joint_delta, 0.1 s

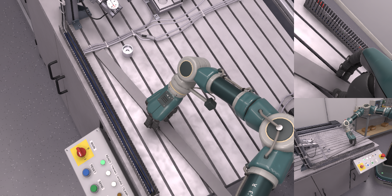R joints 68 109 -91 78 141 -72 -100, 271 -583 19, 1 0 -100, 59 81 1, 23, tips 15 26 124, 24 64 125, 6 65 125, -10 42 57, -22 42 52. Torso joints 579. Camera 215 21 1366, 8 -44 -89, -95 -29 6

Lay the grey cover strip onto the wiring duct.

R500499496499502501497508t500494500i500506500m500505500r500500500l501500500
